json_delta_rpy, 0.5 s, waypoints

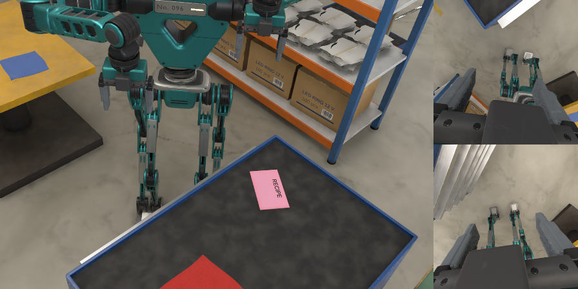R 488 -96 1124, 0 0 -100, 0 -100 0, 94. L 345 221 1208, 0 0 -100, 0 -100 0, 94. Camera 1340 89 1856, -71 4 -70, -2 100 8

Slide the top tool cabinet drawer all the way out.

{"right": {"position": {"x": 4.0, "y": 0.3, "z": -96.3}, "rotation": {"roll": 1.1, "pitch": -0.9, "yaw": -0.8}}, "left": {"position": {"x": 6.6, "y": 1.2, "z": -96.3}, "rotation": {"roll": 0.0, "pitch": 0.0, "yaw": 0.3}}}
